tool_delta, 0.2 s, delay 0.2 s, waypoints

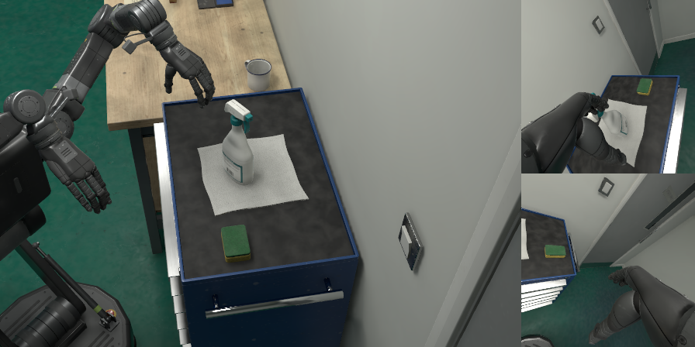R -369 1061 902, 0 100 0, 82 0 -57, 96, tips 15 -12 123, 21 106 124, 4 106 125, -13 107 122, -28 104 102. L -177 1075 1229, 0 100 -4, -87 2 49, 91, tips 15 6 124, 21 -99 125, 4 -100 125, -12 -101 122, -28 -100 104. Camera 1377, 1 74 67, 100 -1 0

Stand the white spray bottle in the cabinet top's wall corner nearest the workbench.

R500500500500500500500 L481474492511513452465t500481500i500517500m500519500r500519500l501514505
